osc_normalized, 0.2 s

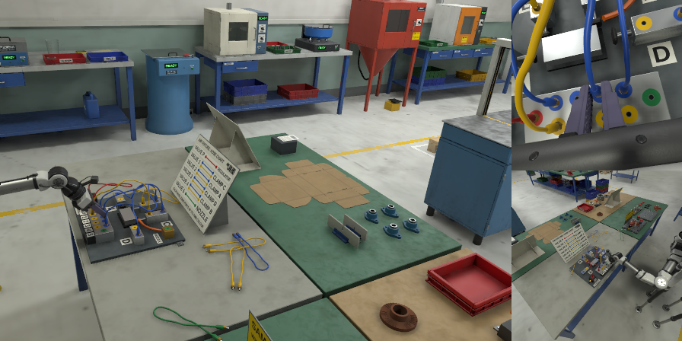R 698 396 94, 61 8 -79, 13 -99 0, 12. Base. Camera 670 -1188 1003, 35 83 -43, 93 -36 5

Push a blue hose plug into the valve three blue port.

[0.000, 0.000, -0.014, 0.000, 0.000, 0.000, 0.99, 0.000, 0.000, 0.000]
